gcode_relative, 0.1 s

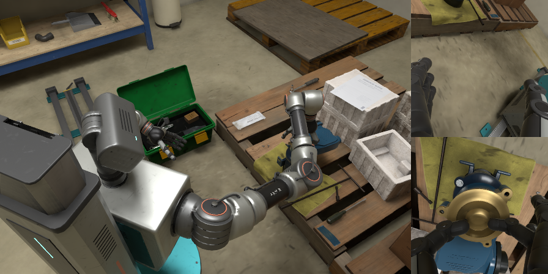R 720 -396 362, 0 0 -100, 32 95 0, 23, tips 0 -23 130, 23 78 145, 0 18 131, -23 78 145. L 487 98 338, -3 -86 -51, -87 -23 43, 126, tips 0 76 145, 23 -74 147, 0 -74 147, -23 -74 147. Base. Camera -292 -444 1399, 62 31 -72, 41 -91 -4

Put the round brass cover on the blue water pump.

T1 G91 G1 X-0.5 Y-0.6 Z0.5 A0.0 B0.0 C0.0 S21.6
T1 M100 (thumb) 0.0 -9.5 4.8
T1 M100 (middle) 0.0 15.3 8.1
